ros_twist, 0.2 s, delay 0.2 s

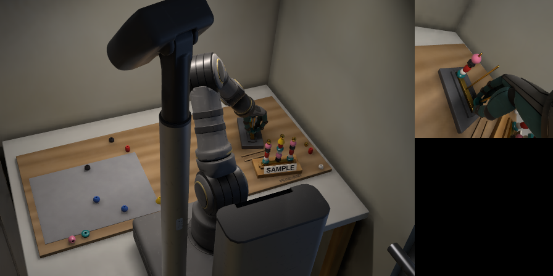R 406 -273 69, 0 0 -100, 12 -99 0, 14, tips 13 25 104, 20 52 105, 5 52 104. Base. Camera -686 390 1160, 67 -31 -67, -38 -92 5

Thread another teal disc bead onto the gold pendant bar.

twist: {linear: {x: -0.001, y: 0.001, z: 0.008}, angular: {x: 0.00, y: 0.00, z: 0.00}}
gripper: {position: 0.011}
thumb: {thumb_x: 0.001, thumb_y: -0.005, thumb_z: 0.003}
index: {index_x: 0.001, index_y: 0.007, index_z: 0.003}
middle: {middle_x: 0.000, middle_y: 0.000, middle_z: 0.000}
cmd_vel: {linear: {x: 0.000, y: 0.000}, angular: {z: 0.00}}
